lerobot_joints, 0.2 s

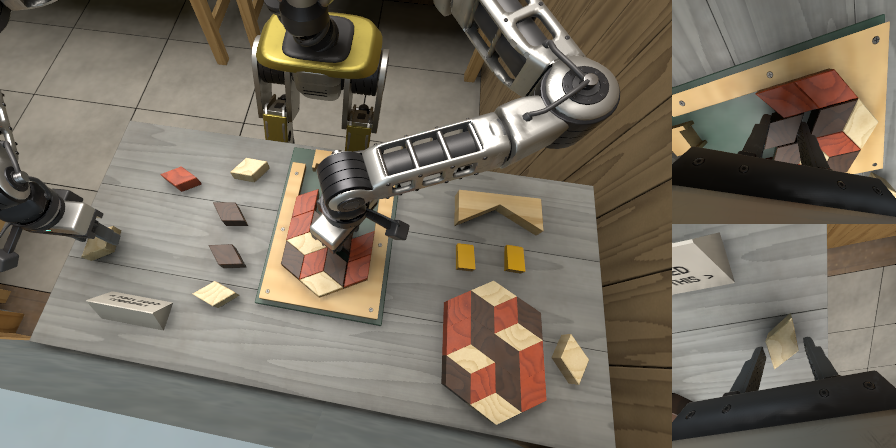R joints 90 52 -102 83 -89 78 -152, 500 -316 34, 0 -1 -100, 7 -100 1, 53. L joints 85 40 -94 106 -96 84 -54, 423 143 44, 0 0 -100, 86 -50 0, 37. Torso joints 413. Base. Camera 621 176 641, -34 -8 -94, -17 98 -2
{"right_j1.pos": 90.1, "right_j2.pos": 51.8, "right_j3.pos": -102.4, "right_j4.pos": 83.3, "right_j5.pos": -88.7, "right_j6.pos": 78.1, "right_j7.pos": -152.3, "right_grip.pos": 49, "left_j1.pos": 84.7, "left_j2.pos": 39.8, "left_j3.pos": -93.7, "left_j4.pos": 105.9, "left_j5.pos": -96.0, "left_j6.pos": 84.5, "left_j7.pos": -53.7, "left_grip.pos": 34, "t1.pos": 412.8, "forward.pos": 0.0, "left.pos": 0.0, "turn_left.pos": 0.0}

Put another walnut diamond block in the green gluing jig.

{"right_j1.pos": 90.1, "right_j2.pos": 51.8, "right_j3.pos": -102.4, "right_j4.pos": 83.3, "right_j5.pos": -88.7, "right_j6.pos": 78.1, "right_j7.pos": -152.3, "right_grip.pos": 49, "left_j1.pos": 84.7, "left_j2.pos": 39.9, "left_j3.pos": -93.6, "left_j4.pos": 105.8, "left_j5.pos": -95.8, "left_j6.pos": 84.4, "left_j7.pos": -53.9, "left_grip.pos": 25, "t1.pos": 412.8, "forward.pos": 0.0, "left.pos": 0.0, "turn_left.pos": 0.0}
